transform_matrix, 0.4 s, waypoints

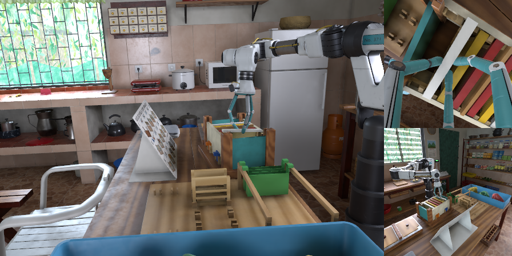R 400 -309 172, 11 5 -99, -21 -97 -8, 19, tips 0 -16 201, 13 9 200, -12 9 199. Base. Camera 1018 672 496, -36 -90 -26, -92 38 -4
matrix: 0.971 -0.210 0.114 0.400 -0.217 -0.975 0.053 -0.309 0.100 -0.076 -0.992 0.172; gripper: 0.019; thumb: 0.000 -0.016 0.201; index: 0.013 0.009 0.200; middle: -0.012 0.009 0.199
base: 0.000 0.000 0.000

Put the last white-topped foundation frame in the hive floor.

matrix: 0.971 -0.210 0.114 0.399 -0.217 -0.975 0.053 -0.308 0.100 -0.076 -0.992 0.165; gripper: 0.004; thumb: 0.000 0.004 0.194; index: 0.007 -0.005 0.195; middle: -0.006 -0.005 0.195
